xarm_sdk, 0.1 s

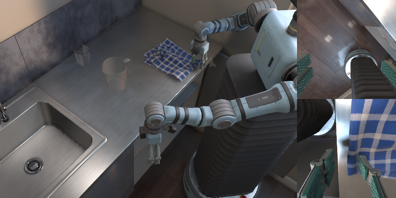R 216 -342 949, -12 -2 -99, 71 -70 -7, 46. L 552 212 1056, 0 0 -100, 0 -100 0, 120. Camera 675 782 2090, -11 -61 -78, -99 13 4
right.set_servo_cartesian([215.9, -342.1, 949.0, -176.0, 5.6, 45.7])
right.set_gripper_position(328)
left.set_servo_cartesian([552.0, 212.1, 1056.0, -180.0, 0.0, -0.1])
left.set_gripper_position(850)

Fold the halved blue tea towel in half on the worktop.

right.set_servo_cartesian([227.3, -342.7, 982.1, -176.6, 4.9, 48.8])
left.set_servo_cartesian([552.5, 211.9, 1055.8, -180.0, 0.0, -0.1])
